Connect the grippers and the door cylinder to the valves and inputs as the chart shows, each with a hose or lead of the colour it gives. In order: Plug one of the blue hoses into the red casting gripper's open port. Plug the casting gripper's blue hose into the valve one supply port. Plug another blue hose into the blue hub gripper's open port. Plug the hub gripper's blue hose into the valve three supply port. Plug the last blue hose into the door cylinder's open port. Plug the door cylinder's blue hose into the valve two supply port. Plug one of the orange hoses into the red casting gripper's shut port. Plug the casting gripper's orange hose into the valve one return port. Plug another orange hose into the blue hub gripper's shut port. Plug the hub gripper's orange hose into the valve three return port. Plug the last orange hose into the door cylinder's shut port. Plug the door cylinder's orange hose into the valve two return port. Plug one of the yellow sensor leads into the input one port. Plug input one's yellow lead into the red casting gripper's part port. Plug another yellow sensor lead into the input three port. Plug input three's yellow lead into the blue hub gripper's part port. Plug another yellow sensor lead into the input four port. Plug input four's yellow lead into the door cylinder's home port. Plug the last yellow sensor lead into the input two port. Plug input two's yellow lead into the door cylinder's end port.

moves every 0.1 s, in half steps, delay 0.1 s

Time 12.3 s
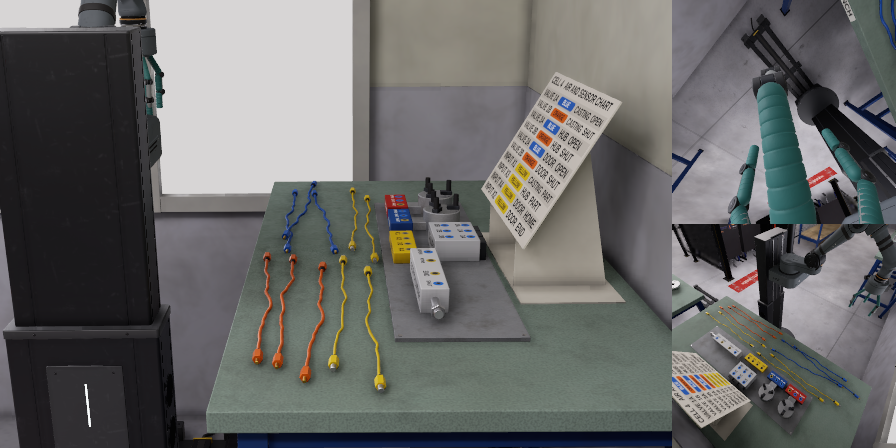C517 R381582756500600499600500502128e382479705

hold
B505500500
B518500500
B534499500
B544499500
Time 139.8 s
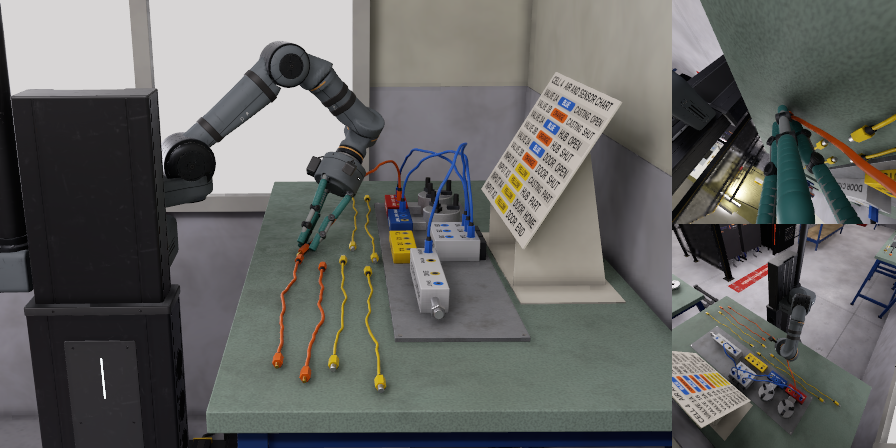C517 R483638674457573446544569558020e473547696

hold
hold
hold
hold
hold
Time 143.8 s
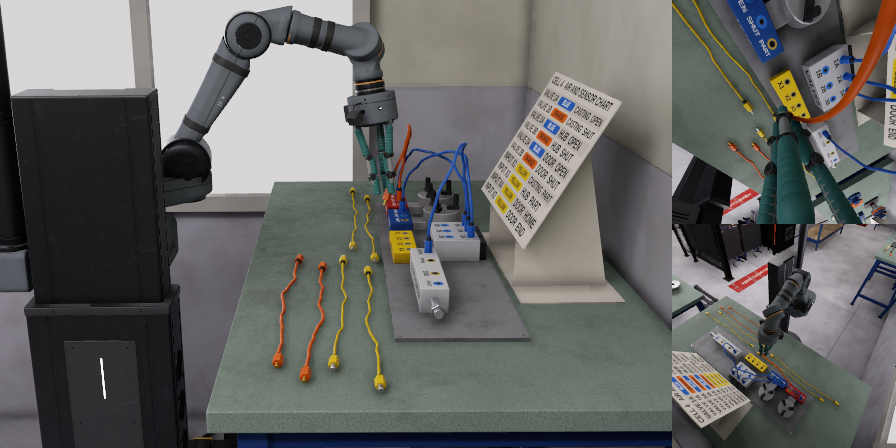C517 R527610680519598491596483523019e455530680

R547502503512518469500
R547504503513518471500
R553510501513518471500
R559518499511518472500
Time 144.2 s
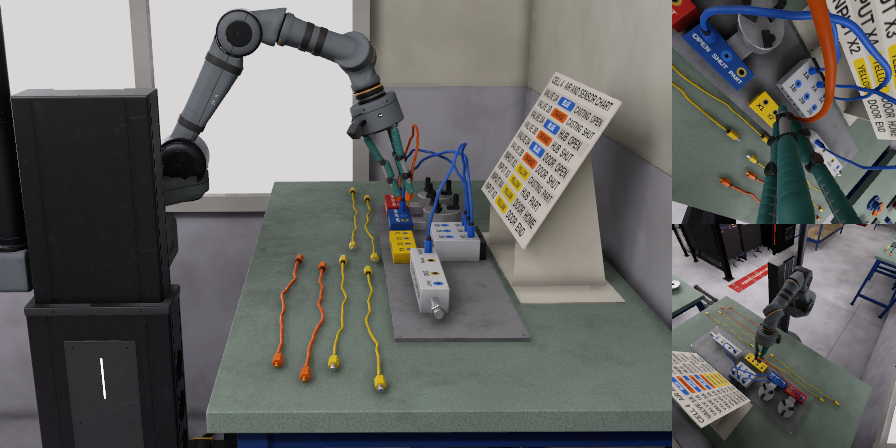C517 R538612680540592496592461507019e452529680

R564524500507512482500
R564524500502504493500
R554524500500500497500
R537520500
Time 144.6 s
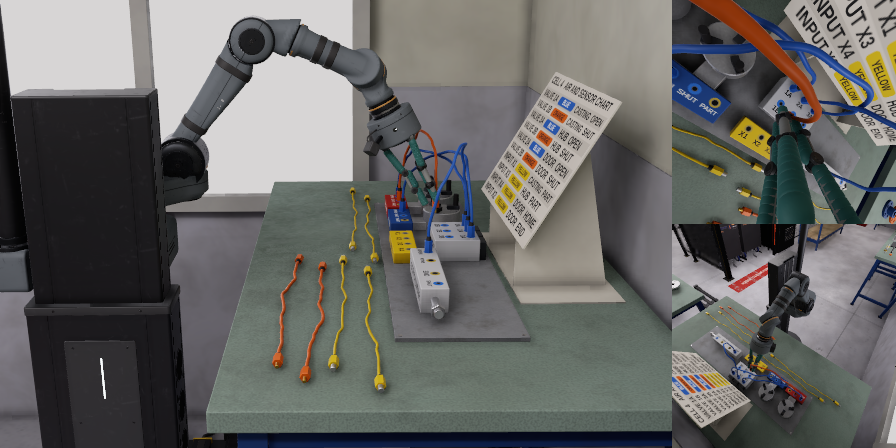C517 R550616680546589497589454500019e458533680

R517510500
R504502502
hold
hold
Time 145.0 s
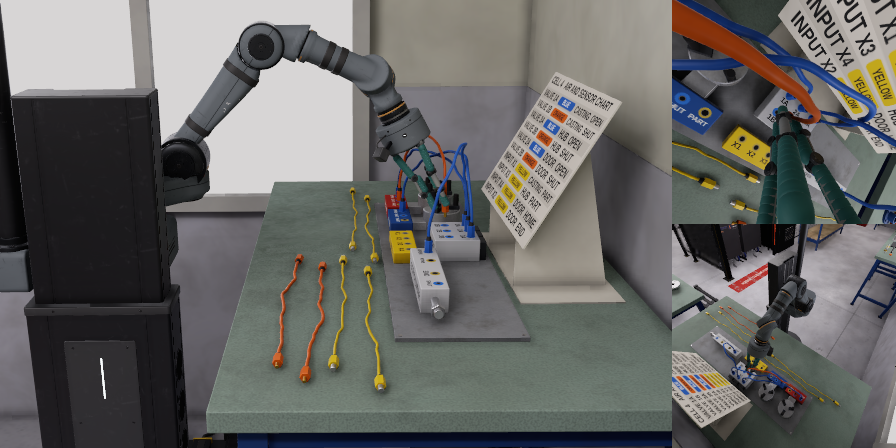C517 R554618680547588497588453500019e462535680

hold
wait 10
R500508500503500498500
R500516500
R499518498503500498500
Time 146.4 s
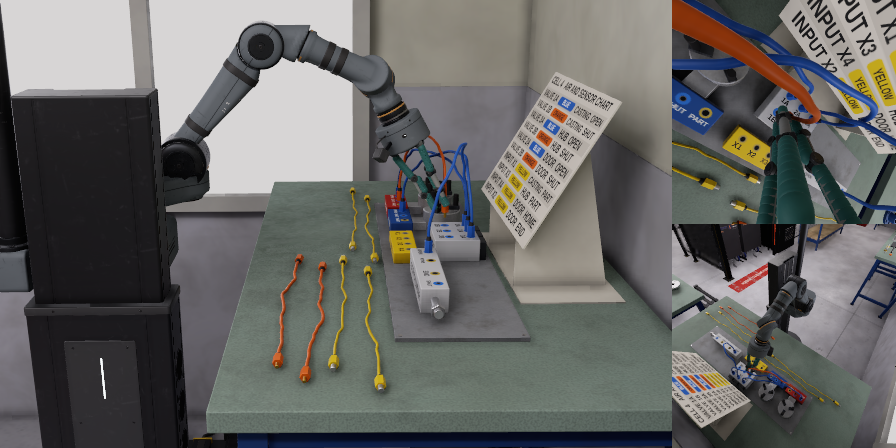C517 R554619680548588498588452500019e462535679

R500518500
R502518499500500500500
R502516499
R500510500
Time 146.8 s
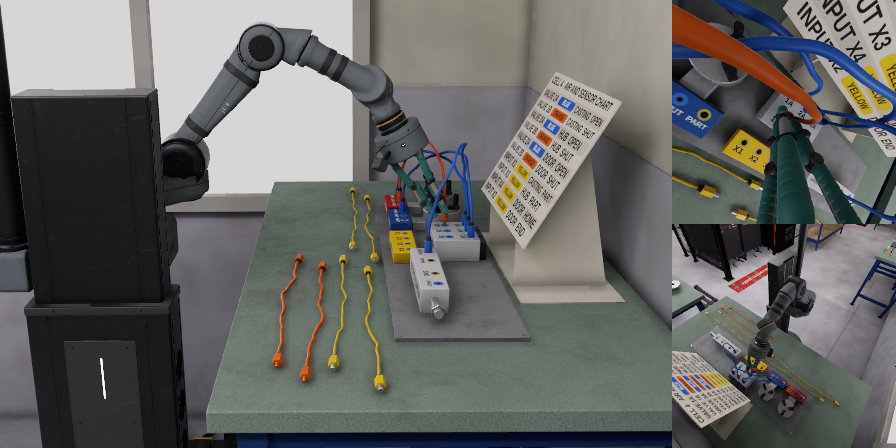C517 R554623680548588499588452500019e463536679

hold
hold
hold
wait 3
R499516498
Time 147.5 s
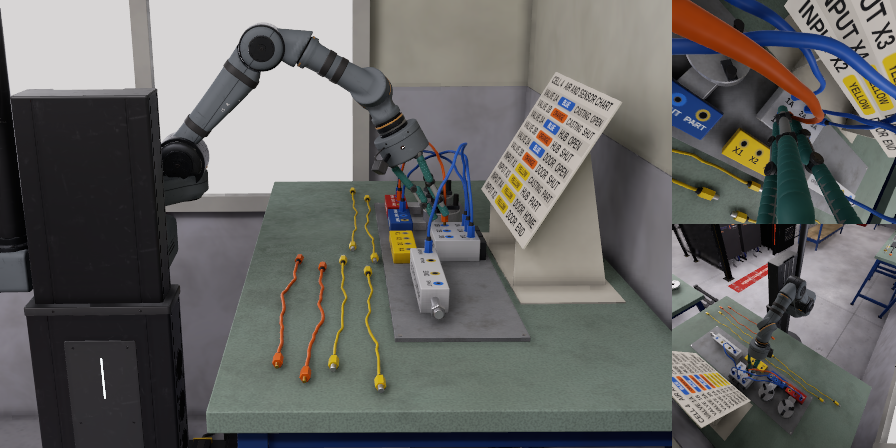C517 R554624680549587499587451500019e463536679

R497526500
R497530500
R497532500
hold
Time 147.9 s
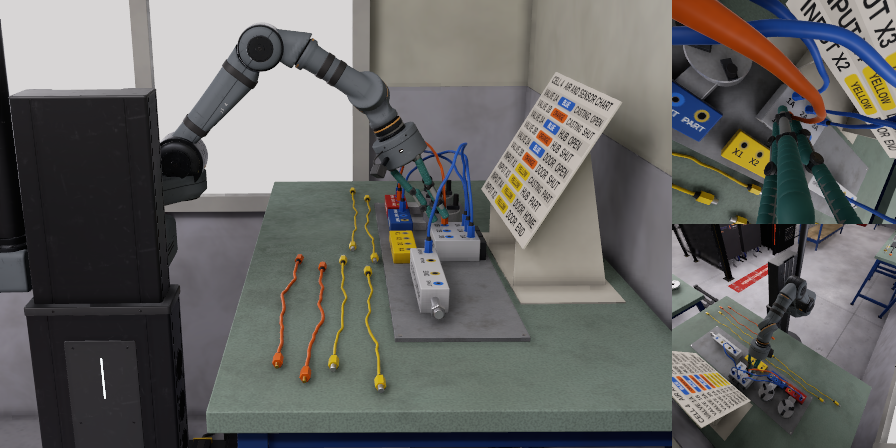C517 R553625680551586499586449500019e463536680

R497524500
hold
R497522500
R497512500
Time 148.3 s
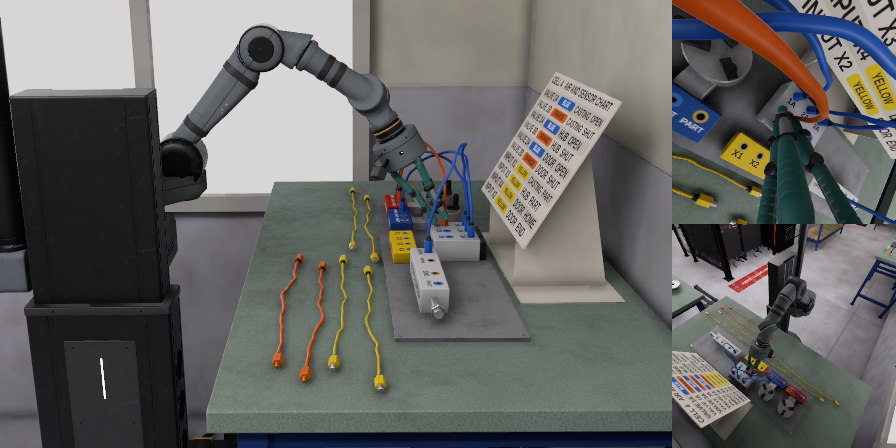C517 R554626680551586499586449500019e463537680

R497502500
R497498500
R497496500
hold
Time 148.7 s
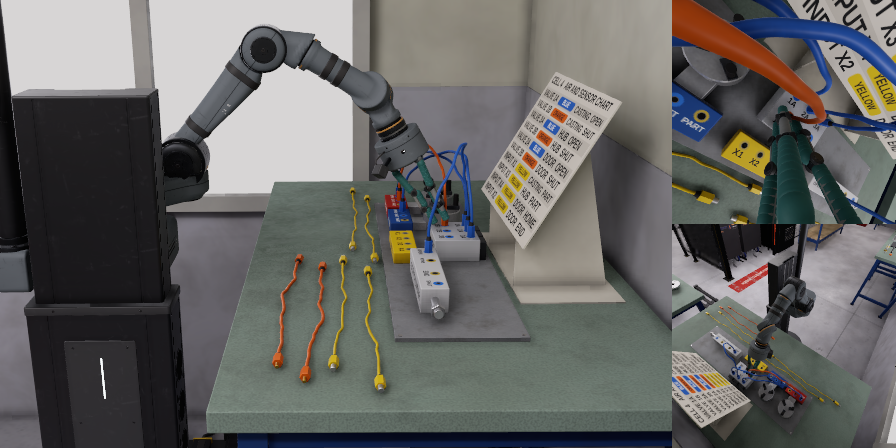C517 R554626680548588499588452499019e464537679

R497494500
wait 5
R497498500
R497500500500500500510
hold
hold
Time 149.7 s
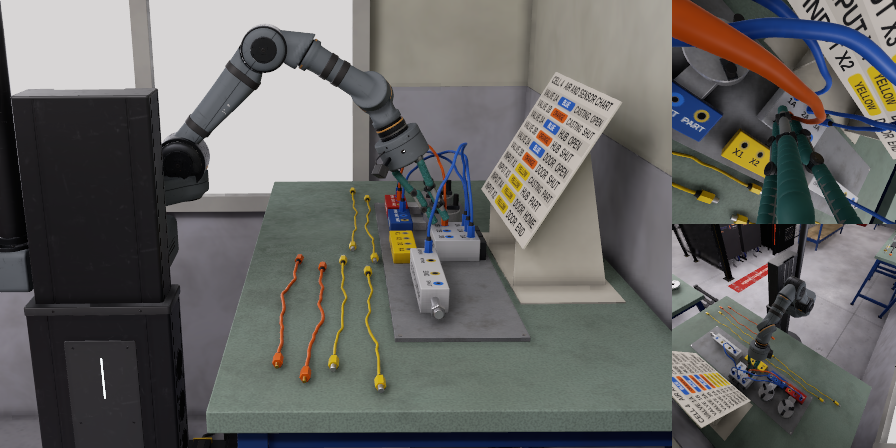C517 R553626680548588499588452499023e464536679

R500502500
hold
hold
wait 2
R480492500
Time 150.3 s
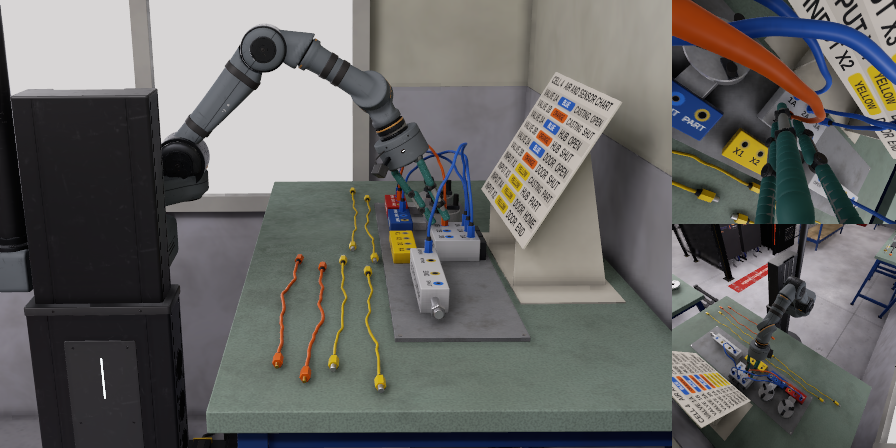C517 R553626680548588499588452499028e464537679

R457480499
R436466500505504504500
R428464500510510510500
R440470499515516517500
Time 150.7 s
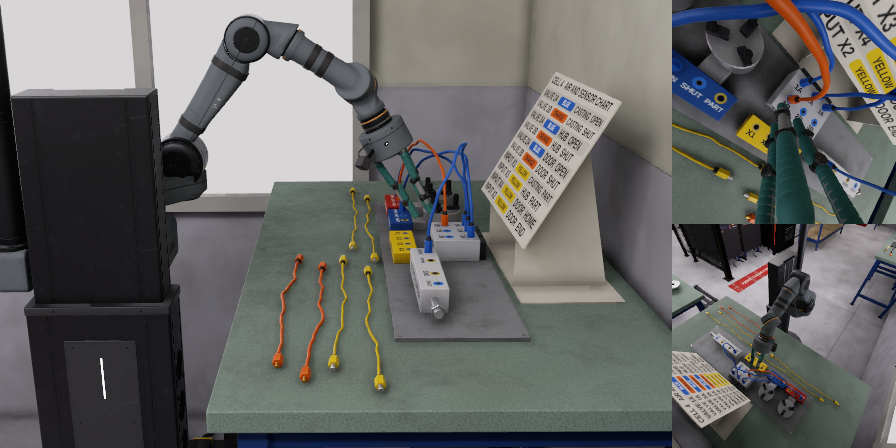C517 R541619680546589500589454495029e453530679

R453478500520520520523
R461482501522520523500
R461482501522520523500
R462484498522520523500
